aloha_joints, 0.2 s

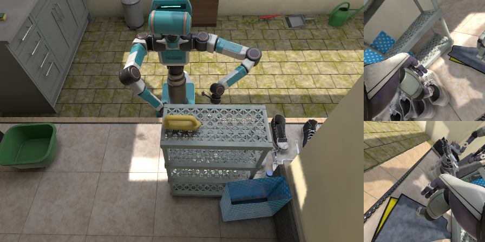R joints 113 9 -147 99 53 4 33, 472 43 110, 3 0 -100, -1 100 0, 32, tips 15 24 122, 21 71 123, 4 71 123, -13 72 119, -27 73 108. L joints 94 73 -99 126 44 -53 59, 521 252 237, 0 0 -100, -99 16 0, 40, tips 15 -20 122, 21 -75 123, 4 -75 123, -12 -76 120, -27 -77 107. Torso joints 183. Camera 1451 118 1580, -57 -3 -82, -2 100 -3
[1.643, 1.280, -1.736, 2.197, 0.771, -0.927, 1.037, 0.43, 0.015, -0.020, 0.122, 0.021, -0.075, 0.123, 0.004, -0.075, 0.123, -0.012, -0.076, 0.120, -0.027, -0.077, 0.107, 1.971, 0.166, -2.565, 1.736, 0.922, 0.064, 0.578, 0.35, 0.015, 0.024, 0.122, 0.021, 0.071, 0.123, 0.004, 0.071, 0.123, -0.013, 0.072, 0.119, -0.027, 0.073, 0.108, 0.183]

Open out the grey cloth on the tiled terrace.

[1.619, 1.271, -1.742, 2.198, 0.732, -0.923, 1.067, 0.43, 0.015, -0.020, 0.122, 0.021, -0.076, 0.123, 0.004, -0.076, 0.123, -0.012, -0.076, 0.120, -0.027, -0.077, 0.107, 1.949, 0.144, -2.566, 1.706, 0.464, 0.068, 1.024, 0.34, 0.015, 0.024, 0.122, 0.021, 0.071, 0.123, 0.004, 0.071, 0.123, -0.013, 0.071, 0.119, -0.027, 0.073, 0.108, 0.181]
